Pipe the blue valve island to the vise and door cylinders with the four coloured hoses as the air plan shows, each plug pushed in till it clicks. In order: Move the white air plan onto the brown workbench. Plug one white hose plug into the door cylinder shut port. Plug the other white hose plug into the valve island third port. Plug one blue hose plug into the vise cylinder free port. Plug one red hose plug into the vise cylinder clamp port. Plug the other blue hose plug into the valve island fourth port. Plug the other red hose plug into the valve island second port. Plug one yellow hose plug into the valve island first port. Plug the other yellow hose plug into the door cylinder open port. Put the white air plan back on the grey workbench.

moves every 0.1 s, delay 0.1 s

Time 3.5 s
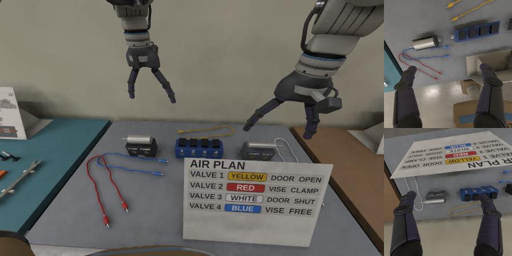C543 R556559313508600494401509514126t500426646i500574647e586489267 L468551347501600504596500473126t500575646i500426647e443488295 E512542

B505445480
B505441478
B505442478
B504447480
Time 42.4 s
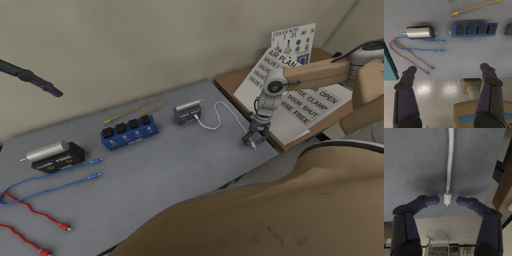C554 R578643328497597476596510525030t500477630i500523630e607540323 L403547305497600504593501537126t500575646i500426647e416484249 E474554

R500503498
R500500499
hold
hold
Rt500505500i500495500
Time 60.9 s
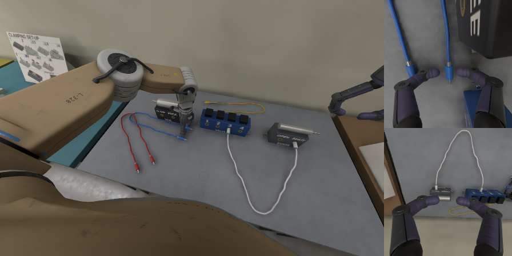C554 R594562303507600495402508519030t500476630i500523630e609486248 L497639351496600501544501590030t500523630i500477631e457546321 E514554

L499499499
hold
hold
Lt500495500i500505500
hold
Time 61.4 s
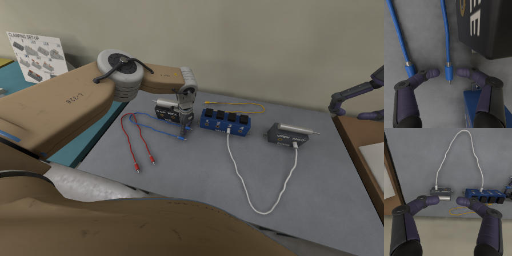C554 R594562303507600495402508519030t500476630i500523630e609486248 L497639351496600501544501590028t500522630i500478631e458546321 E514554

Li500505500
Lt500497500i500505500
Li500505500
Lt500498500i500505500
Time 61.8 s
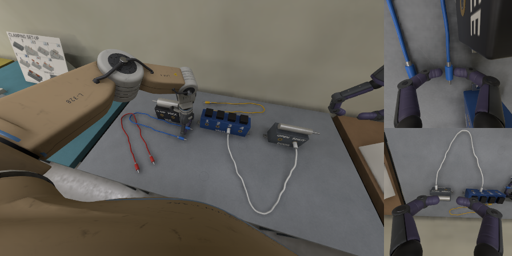C554 R594562303507600495402508519030t500476630i500523630e609486248 L497639351496600501544500590017t500517630i500484631e458546321 E514554

Lt500497500i500505500
Lt500496500i500505500
Lt500501500i500502500
Lt500495497i500510494
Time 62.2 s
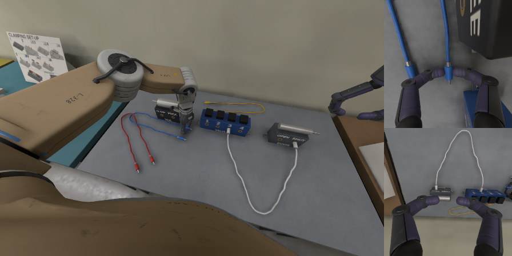C554 R594562303507600495402508519030t500476630i500523630e609486248 L497639351496600502544500590011t500516630i500488631e458546321 E514554

Lt500488492i500519486
Lt500483488i500525480
Li500523482
Lt500483490i500524483
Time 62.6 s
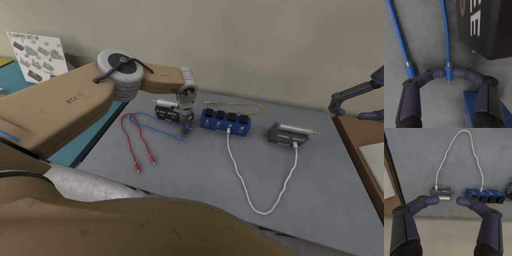C554 R594562303507600495402508519030t500476630i500523630e609486248 L497639351496600501544501590008t500514628i500490629e458546321 E514554

hold
Li500525483
Li500525482
L498497499
L498494499
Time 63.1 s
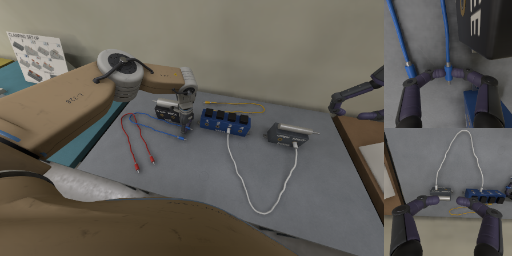C554 R594562303507600495402508519030t500476630i500523630e609486248 L497639351496600501544500590007t500513629i500489630e458546321 E514554

L499490498
L499485498
L498481499
L498478499
